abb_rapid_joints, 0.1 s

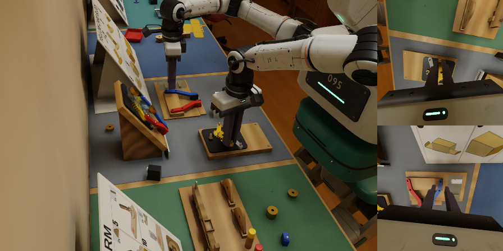R joints 107 72 -97 98 -84 98 -138, 433 -417 61, 0 0 -100, -27 -96 0, 30. L joints 132 -9 -121 88 139 -63 173, 375 -85 58, 0 0 -100, 99 17 0, 12. Torso joints 204. Base. Camera 780 531 700, -31 -71 -64, -93 37 5
T_ROB_R: MoveAbsJ [106.8,72.3,-97.3,98.4,-83.6,98.1,-138.2], vmax, fine, tool0;
T_ROB_R: g_MoveTo 29.6;
T_ROB_L: MoveAbsJ [131.9,-9.5,-121.0,88.5,139.0,-62.7,172.8], vmax, fine, tool0;
T_ROB_L: g_MoveTo 11.6;
Set_torso [203.8];
Set_base [0.0,0.0,0.0];

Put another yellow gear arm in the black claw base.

T_ROB_R: MoveAbsJ [106.9,72.3,-97.2,98.4,-83.5,98.2,-138.2], vmax, fine, tool0;
T_ROB_L: MoveAbsJ [133.7,-10.6,-123.3,89.1,141.7,-60.1,172.5], vmax, fine, tool0;
T_ROB_L: g_MoveTo 0.0;
Set_base [-0.1,0.0,0.0];
